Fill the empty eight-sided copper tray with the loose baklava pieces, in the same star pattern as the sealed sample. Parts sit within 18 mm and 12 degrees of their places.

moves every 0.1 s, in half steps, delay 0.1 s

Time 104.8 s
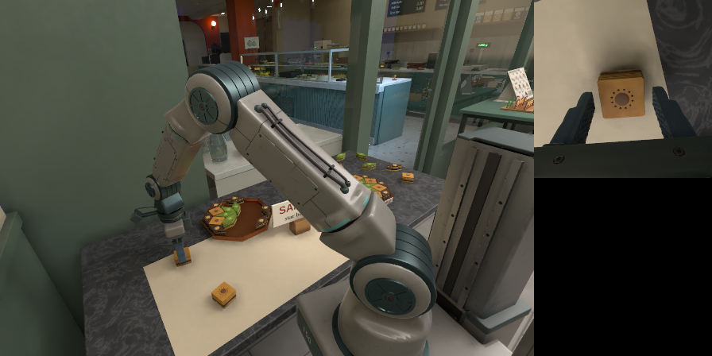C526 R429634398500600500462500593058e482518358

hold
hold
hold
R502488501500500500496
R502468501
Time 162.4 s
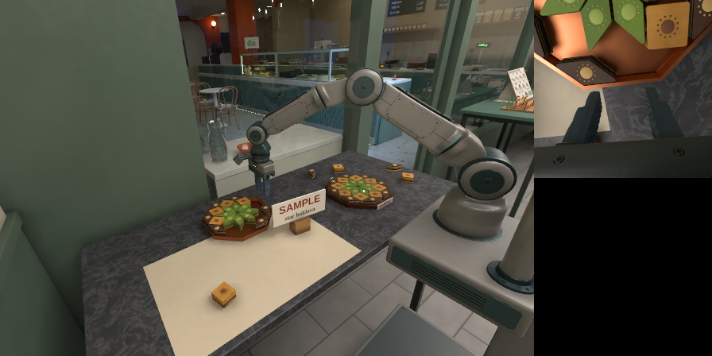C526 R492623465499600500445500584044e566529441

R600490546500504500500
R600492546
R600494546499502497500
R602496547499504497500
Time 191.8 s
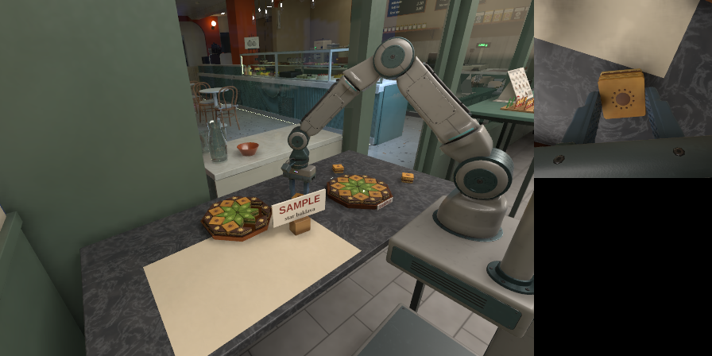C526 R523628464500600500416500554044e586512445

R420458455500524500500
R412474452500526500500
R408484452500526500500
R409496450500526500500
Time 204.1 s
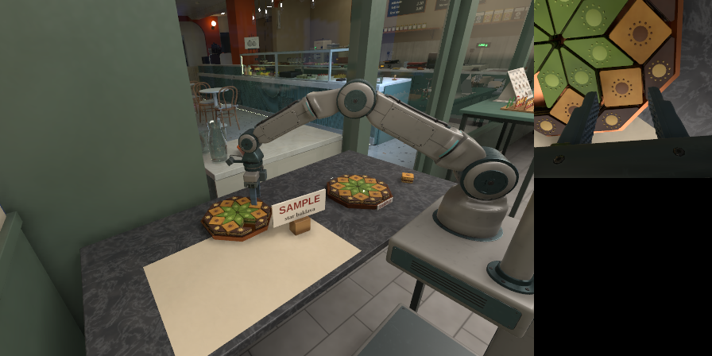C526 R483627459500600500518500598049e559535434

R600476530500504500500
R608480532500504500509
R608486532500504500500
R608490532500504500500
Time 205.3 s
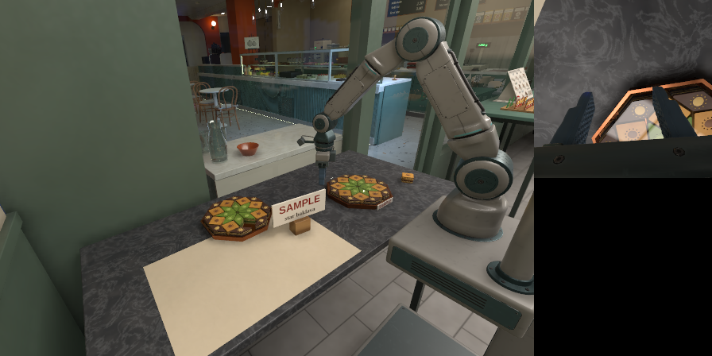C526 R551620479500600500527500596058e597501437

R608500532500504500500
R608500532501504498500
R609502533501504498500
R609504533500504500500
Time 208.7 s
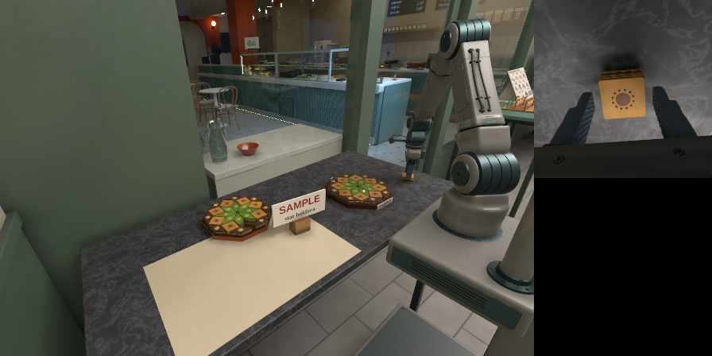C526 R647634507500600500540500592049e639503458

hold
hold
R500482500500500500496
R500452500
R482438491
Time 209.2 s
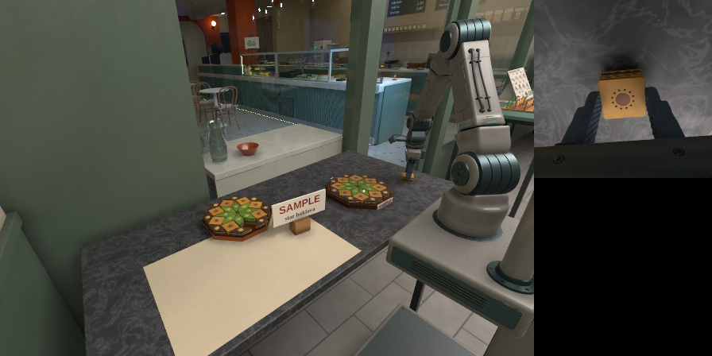C526 R647633507500600500540500592044e639502457

R450448476500498500500
R421466465
R408478460500496500500
R403486456500496500500
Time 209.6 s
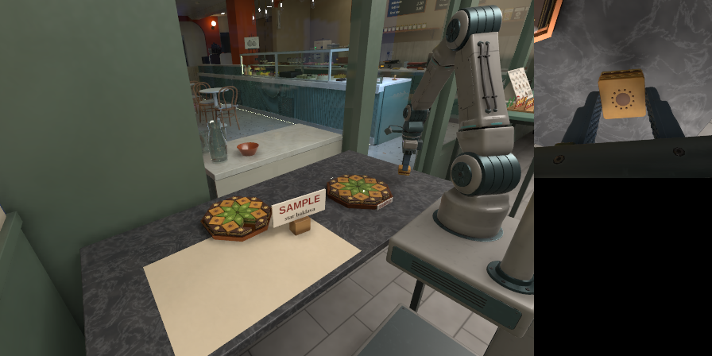C526 R640623504500600500540500592044e635496447

R402488455500496500500
R399490456500496500500
R401492457500496500500
R402494455499496502500
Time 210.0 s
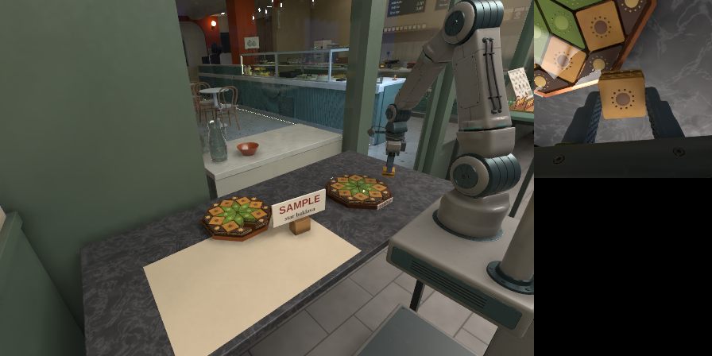C526 R616620494500600501537499593044e628493439

R402494455499496502500
R402496455500496500500
R402496455500496500500
R402496455499496502500
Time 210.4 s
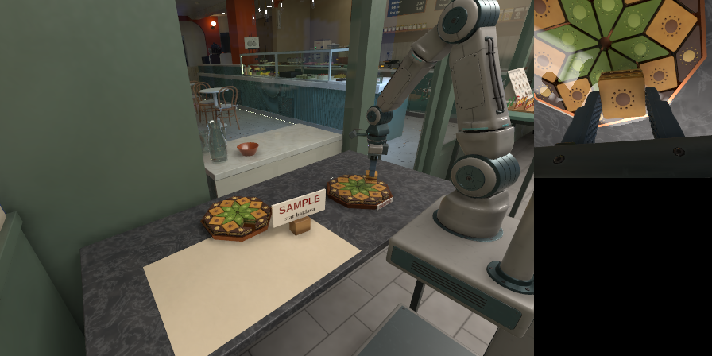C526 R595618484500600501534499594044e621492434

R402496455499496502500
R402496455499496502500
R399498456500496500500
R399498456500496500500
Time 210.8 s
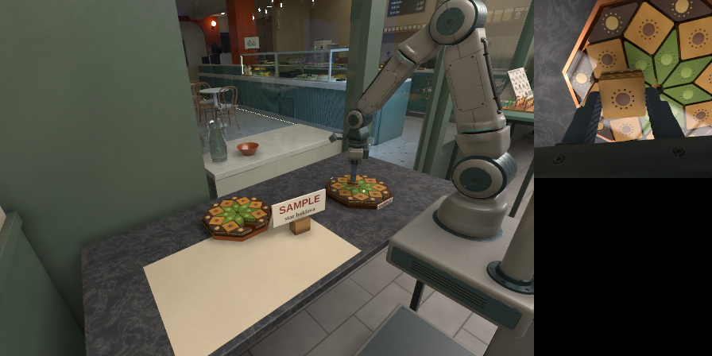C526 R574618475500600500531500595044e614493432

R402498455500496500500
R402498455499496502500
R402500455499496502500
R402502455499496502500
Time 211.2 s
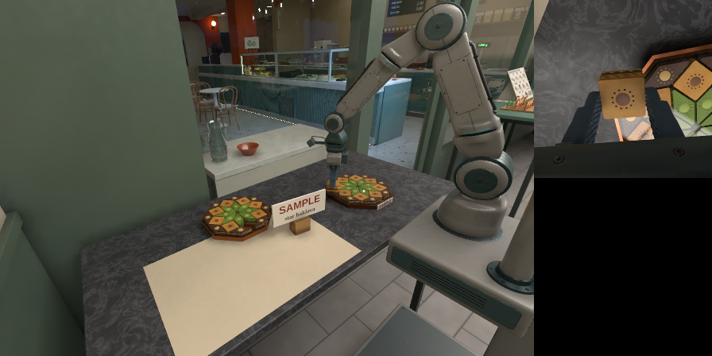C526 R553617465500600500528500596044e604496431

R402500455500494500500e443522488
R402500455
R402502455499496502500
R403504456499496502500
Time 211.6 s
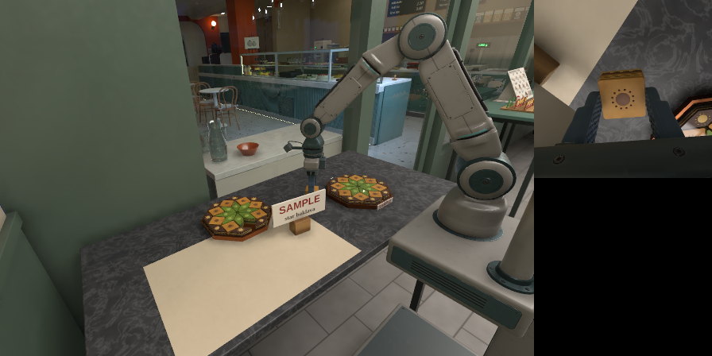C526 R532617456501600500525500597044e592501429

R403504456500496500500
R402504455500496500500
R402504455499496502500
R403506456501496503500
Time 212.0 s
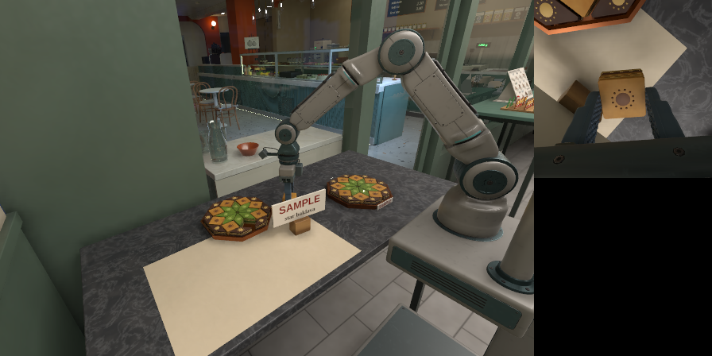C526 R511618446501600500523500597044e579509427

R403508456502496501500
R405510457500496500500
R408514460499496502500
R425518467
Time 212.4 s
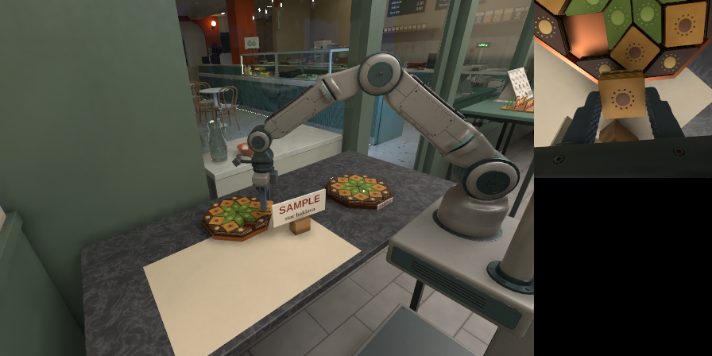C526 R490620437501600500520500598044e566521424

R445520476499498502500
R467516485
R487508495
hold
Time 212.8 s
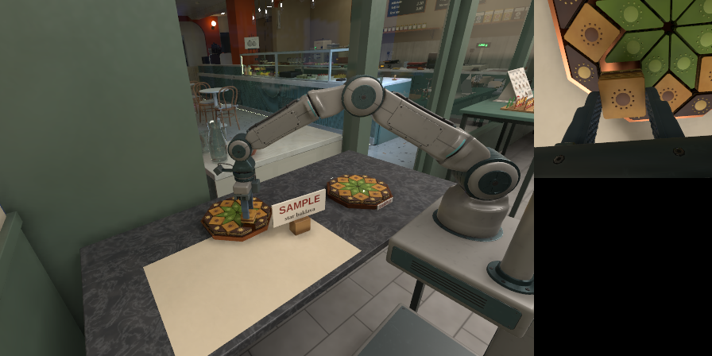C526 R477624431500600500518500598044e558531422

hold
hold
hold
R501502498
R501506498
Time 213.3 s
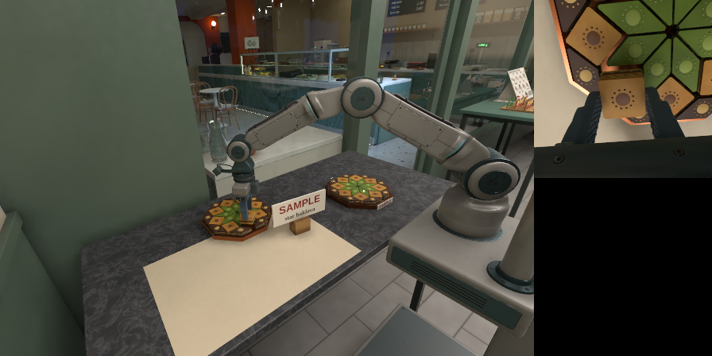C526 R477624431500600500518500598044e557532422

R503512499
R503516499
R500522500
R500526500
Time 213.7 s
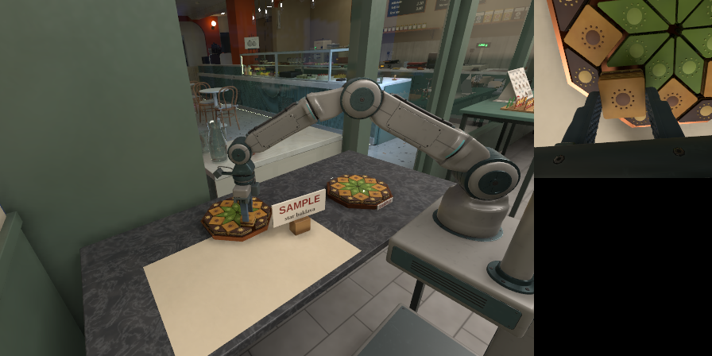C526 R477627431500600500518500598044e557532422

R500524500
R502516501
R500508500
hold
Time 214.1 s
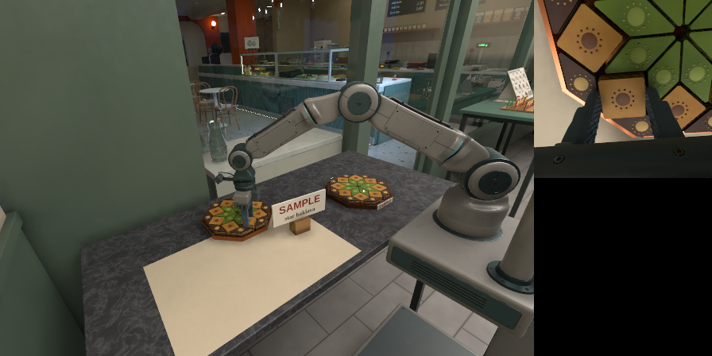C526 R477631431500600500518500598044e556535422

R500500500
hold
R502500501500498500514
R500500500500500500505
hold
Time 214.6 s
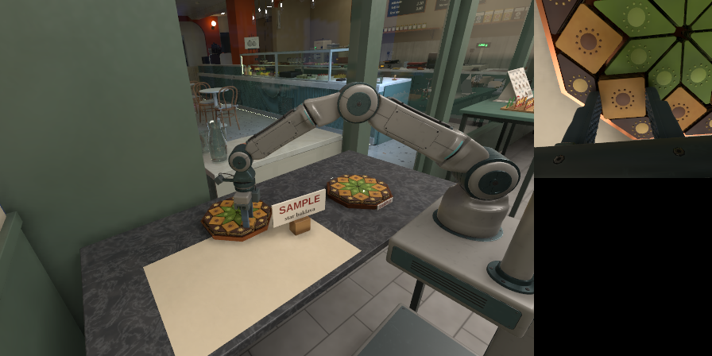C526 R477632431500600500517500598052e556535422

hold
R502496501
R502478501
R504458502
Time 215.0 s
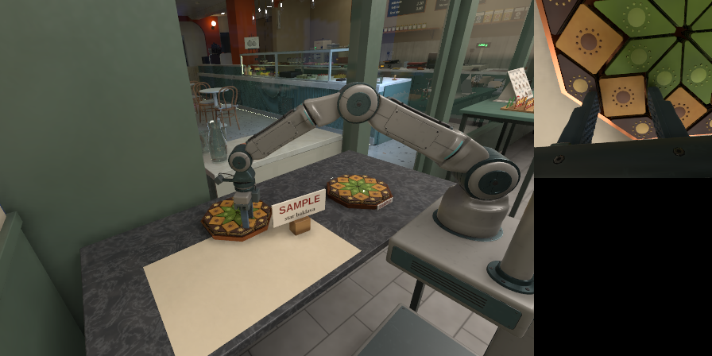C526 R477632431500600500518500598049e556535422

R513440505
R529430509501504498500
R544428514501506498500
R558430519500506500511
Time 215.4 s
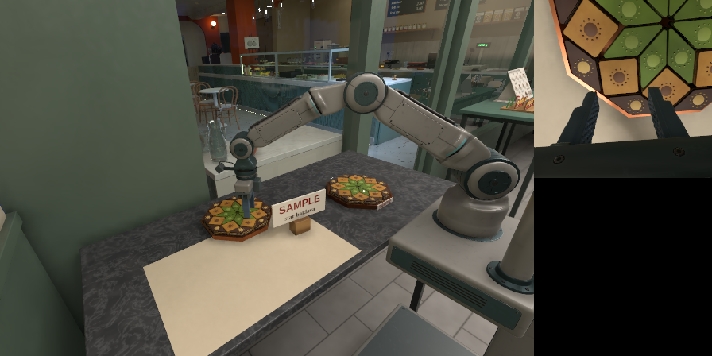C526 R480620432500600500519500598049e560527422

R565436523500506500500
R569442523
R568454525501504498500
R565468523500504500500
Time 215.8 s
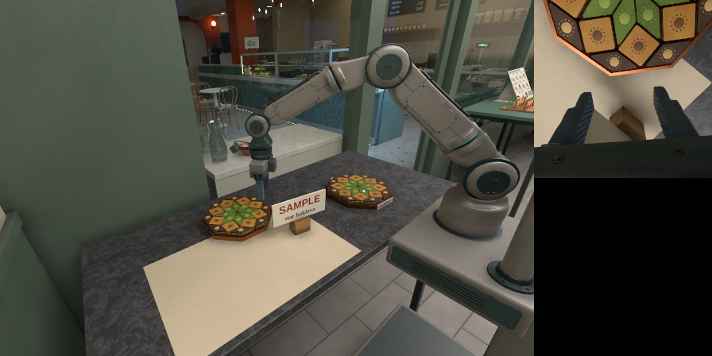C526 R493607436500600500523500597060e573513423

R550490517500504500500
R531510510
R513514505499502497500
hold
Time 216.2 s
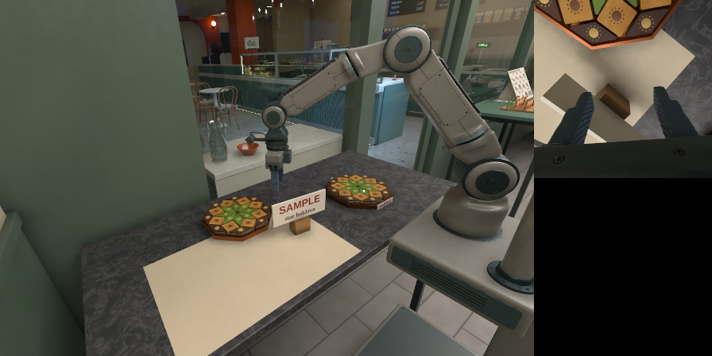C526 R504604440500600500525500597060e581506423

hold
hold
R500500500
hold
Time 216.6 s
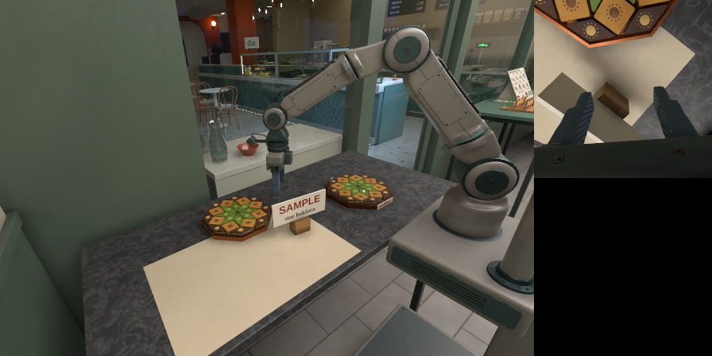C526 R504604440500600500526500597060e581506423

hold
hold
hold
hold
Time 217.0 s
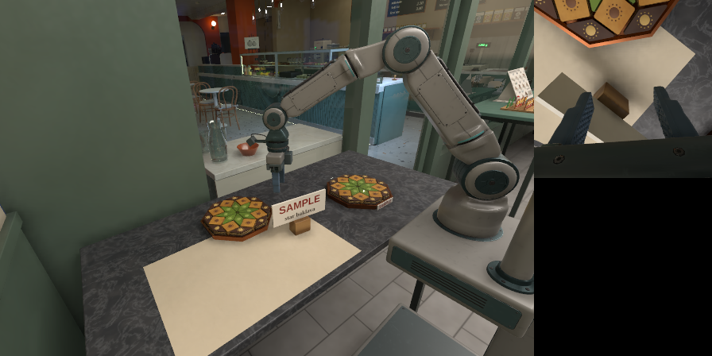C526 R504604440500600500526500597060e581506423

hold
hold
hold
hold
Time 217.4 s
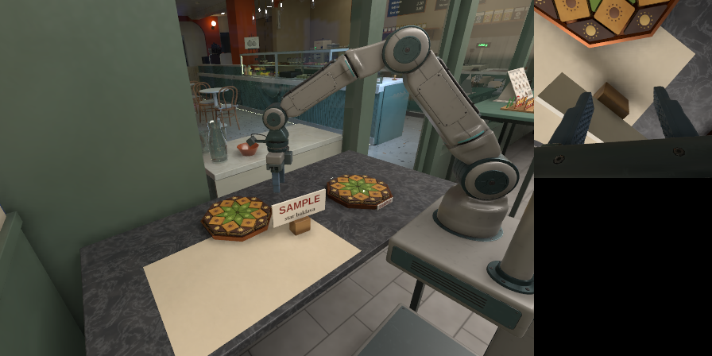C526 R504604440500600500526500597060e581506423

done
